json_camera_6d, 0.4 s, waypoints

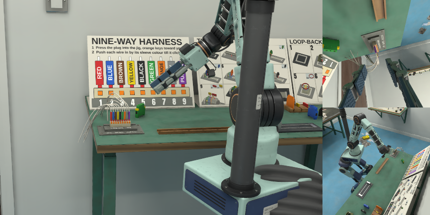R -10 -75 1533, -78 62 1, 22 29 -93, 50. Base. Camera 520, 5 -96 -28
{"arm": {"position": [-0.010, -0.075, 1.533], "rotation": [0.583, 0.726, 0.364, 0.221, 0.290, -0.931], "gripper": 0.050}, "base": [0.000, 0.000, 0.000]}

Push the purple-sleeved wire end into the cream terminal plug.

{"done": true}
